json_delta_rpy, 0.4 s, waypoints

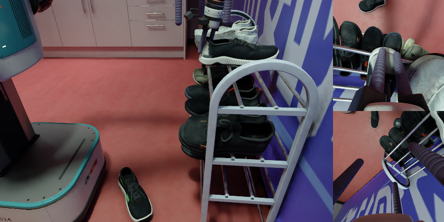R 709 -52 835, 0 0 -100, 0 100 0, 116. L 726 211 665, -21 1 -98, -46 88 11, 22. Camera 689 -682 955, -11 83 -54, 99 11 -3

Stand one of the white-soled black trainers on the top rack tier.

{"right": {"position": {"x": -0.2, "y": 0.0, "z": 0.6}, "rotation": {"roll": 0.0, "pitch": -0.1, "yaw": 0.0}}, "left": {"position": {"x": 1.2, "y": 0.2, "z": -0.1}, "grip": 0.32}}
